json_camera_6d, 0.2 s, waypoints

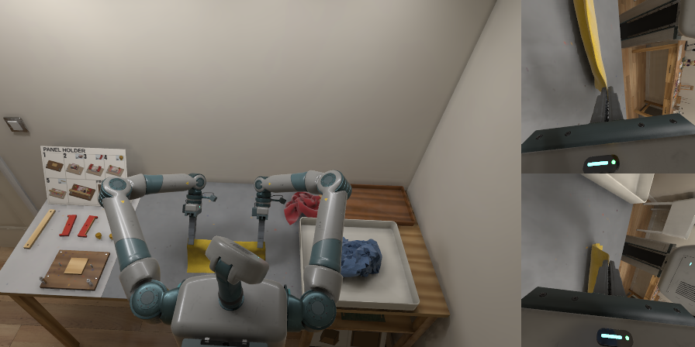R -2 305 1446, -7 100 1, -1 1 -100, 3. L -297 292 1452, -7 100 2, -1 2 -100, 3. Base. Camera 1349, 2 -71 -70
{"right": {"position": [-0.002, 0.305, 1.446], "rotation": [0.997, 0.071, -0.009, -0.010, 0.012, -1.000], "gripper": 0.003}, "left": {"position": [-0.297, 0.292, 1.452], "rotation": [0.997, 0.073, -0.006, -0.007, 0.016, -1.000], "gripper": 0.003}, "base": [0.000, 0.000, 0.000]}

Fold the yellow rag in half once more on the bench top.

{"right": {"position": [0.001, 0.293, 1.486], "rotation": [0.997, 0.074, -0.007, -0.009, 0.016, -1.000], "gripper": 0.000}, "left": {"position": [-0.295, 0.281, 1.493], "rotation": [0.997, 0.076, -0.005, -0.007, 0.021, -1.000], "gripper": 0.006}, "base": [0.000, 0.000, 0.000]}
